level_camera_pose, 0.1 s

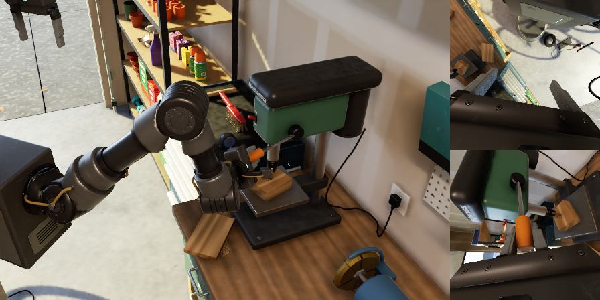R 84 762 1044, 41 22 89, 35 86 -37, 27. L -476 443 1119, 0 100 0, -92 0 38, 110. Camera 1187, 0 58 81, 100 0 0
R521691511541522589535586463027 L381611530500600500408500538110

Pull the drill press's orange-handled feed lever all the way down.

R522697511537523590537585463000
